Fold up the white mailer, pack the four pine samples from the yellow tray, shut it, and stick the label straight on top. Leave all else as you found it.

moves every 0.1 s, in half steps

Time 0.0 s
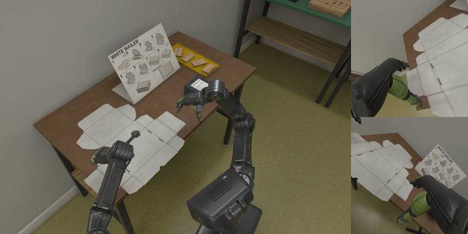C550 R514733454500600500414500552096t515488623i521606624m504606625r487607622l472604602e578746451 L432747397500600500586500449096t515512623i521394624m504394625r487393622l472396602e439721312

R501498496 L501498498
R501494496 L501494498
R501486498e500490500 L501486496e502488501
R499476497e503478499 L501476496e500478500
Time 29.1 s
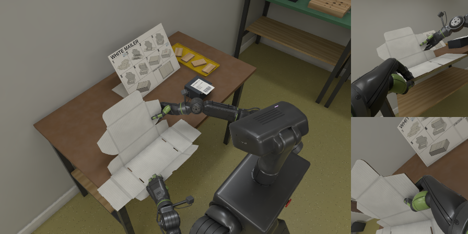C550 R470752467421522443447522582000t516537624i521549625m504548622r488546619l472549609e595745455 L482773393501574567555556437000t514461623i520449625m506447625r487447622l472451609e515769273

L488490508468500460500m500513493l501504498
Ri497472484r501496498 L488490510468500460500m499511494
L487492512468500460500m498510495r501505498
R498498499 L484492513467500462500i499519490m496508496
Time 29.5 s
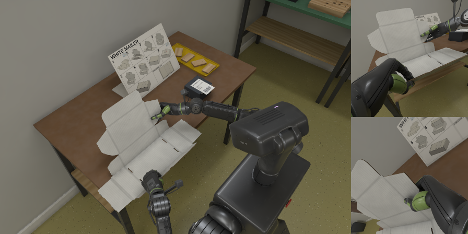C550 R470752467421522443447522582000t516538624i521549625m504548622r489546619l472549609e594745455 L480770395519583552564530429000t515461623i520449625m507448625r487448622l472451609e501770284

L484494513467500462500t507460476m498511495
L482494514467498462500m499512494
L482496514467498462500m500513493
L482496514469500463500m501514492
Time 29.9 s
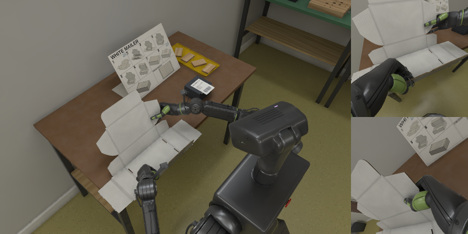C550 R469752467421522443447522582000t516538624i521550625m504548622r489546619l472549609e594745455 L477769398544585530567492426000t514461623i520449625m501448625r487448621l472452609e487769300

Ri497472484r500497499 L482498514472500466500m503516490
L482498514476498472500
L482498514479498477500m499510495
L484498513484498481500
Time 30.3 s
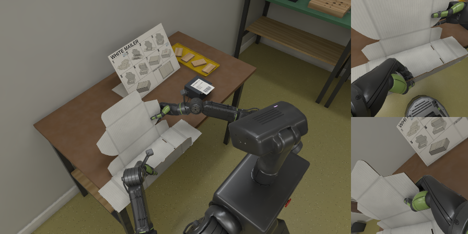C550 R469752467421522443447522582000t515538624i521549625m504548622r488547620l472549609e594746455 L474769401560579517563467430000t515461624i520450625m506448625r487449621l472452608e479764312

Rt502540477r501495498 L491498507490498488500
hold
hold
hold
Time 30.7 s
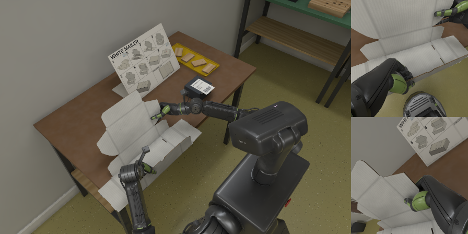C550 R469752467421522443447522582000t515538624i521549625m504548622r488547620l472549609e594745455 L473768401562577515562463431000t515461624i520450625m506448625r487449621l472452608e478763315

R504498501498500499500t500522491i498485493m501496498r501497499
R508498507t500501500i500499500m500499500r500499500
R512496513499500497500t500498500i500502500m500502500r500502500l500502500
R520494520501500492500t500501500i498500500m499500500r500501500l500501500
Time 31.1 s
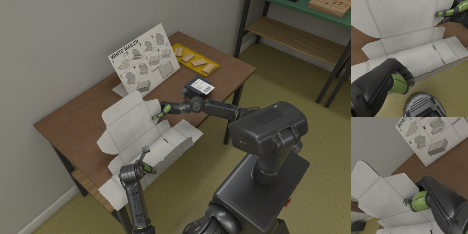C550 R471752469422523442447524581001t515534625i522550626m504549623r488547620l472549609e595745456 L473768401562577514562463431000t515461624i520450624m506448625r487448622l472451609e478763315

R540488541503500475500t500500499i500503500m500502499r500503500l500503500
R561482555505496463500t500502499i500502500m500501500r500501500l500501500
R564482541515484467500t500490499i500519499m500515501r499518501l499519501 L499498497500498500500
R555488512526470478500t500495499i500516499m500509502r500512501l500512500
